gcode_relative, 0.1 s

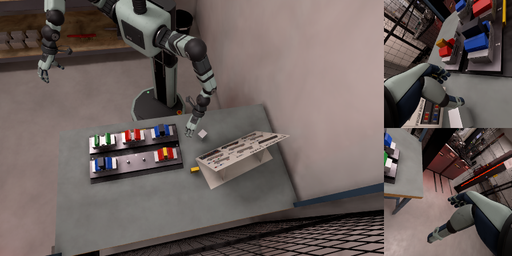R 539 -159 1178, 0 0 -100, 100 0 0, 81, tips 13 -10 103, 18 89 104, 3 90 105, -11 90 102. L 313 511 996, 1 0 -100, -99 -14 -1, 58, tips 13 -4 105, 18 -75 106, 4 -75 105, -11 -75 102. Base. Camera 778 733 2129, -38 -17 -91, -56 82 8

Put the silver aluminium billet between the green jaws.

T1 G91 G1 X0.0 Y0.4 Z0.1
T2 G91 G1 X-9.4 Y13.4 Z-7.2 A-0.3 B0.3 C-4.1 S58.4
